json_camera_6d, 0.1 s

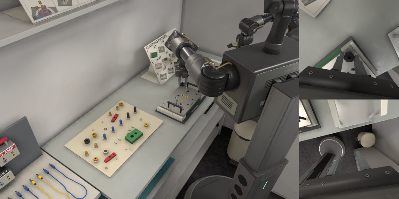R 564 -199 1577, 0 78 63, 57 -52 64, 44. L 225 -110 1671, 0 77 63, 100 -4 5, 31. Base. Camera 1043, 0 -78 -63
{"right": {"position": [0.564, -0.199, 1.577], "rotation": [-0.821, -0.359, 0.445, 0.571, -0.520, 0.635], "gripper": 0.044}, "left": {"position": [0.225, -0.110, 1.671], "rotation": [-0.061, -0.633, 0.772, 0.998, -0.041, 0.045], "gripper": 0.031}, "base": [0.000, 0.000, 0.000]}

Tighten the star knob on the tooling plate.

{"right": {"position": [0.564, -0.199, 1.577], "rotation": [-0.821, -0.359, 0.444, 0.571, -0.520, 0.635], "gripper": 0.044}, "left": {"position": [0.226, -0.111, 1.671], "rotation": [-0.161, -0.626, 0.763, 0.987, -0.104, 0.123], "gripper": 0.023}, "base": [0.000, 0.000, 0.000]}
